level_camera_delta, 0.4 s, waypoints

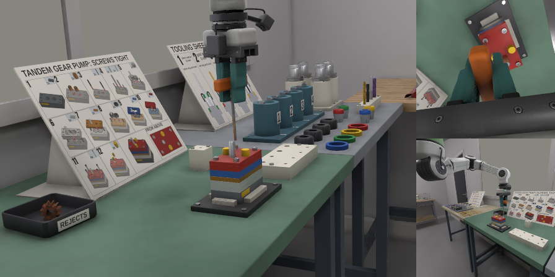R 37 139 1001, 0 100 0, 71 0 -71, 21. Base. Camera 1169, -1 21 98, 100 6 0

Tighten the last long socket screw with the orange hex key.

R500513500500500500479 B500500500
